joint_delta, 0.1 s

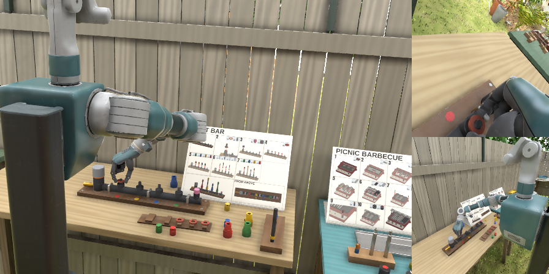R joints 72 18 -97 64 123 -60 -84, 526 64 74, -3 6 -100, -42 90 7, 12, tips 16 29 125, 15 67 125, 6 45 62, -10 42 56, -22 42 51. Torso joints 821. Base. Camera -869 -568 745, 93 20 -30, 22 -97 5

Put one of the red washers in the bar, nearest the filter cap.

R495497501492499500494488t501508498i501492498m500500500r500500500l500500500 B500500500
